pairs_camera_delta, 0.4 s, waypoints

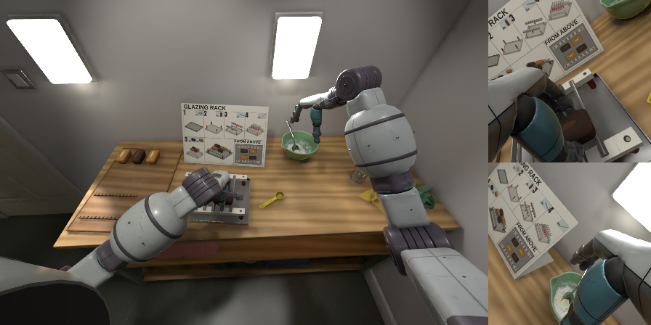R 239 -134 735, 0 68 73, -43 -66 62, 119, tips 21 -14 152, 30 130 154, 6 130 155. L -82 134 738, 0 68 73, -6 73 -68, 40, tips 21 -27 154, 34 -87 154, 9 -88 154. Base. Camera 726, 0 -68 -73

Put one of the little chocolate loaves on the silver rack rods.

R: position x=+0 y=+0 z=+0 thumb thumb_x=+0 thumb_y=+0 thumb_z=+0 index index_x=+0 index_y=+0 index_z=+0 middle middle_x=+0 middle_y=+0 middle_z=+0 | L: position x=+0 y=+2 z=+2 rotation rx=-0.1 ry=+0.0 rz=+0.1 grip=+3 thumb thumb_x=+0 thumb_y=+1 thumb_z=+0 index index_x=+0 index_y=-1 index_z=+0 middle middle_x=+0 middle_y=-1 middle_z=+0 | base forward=+0 left=+0 turn_left=+0.0
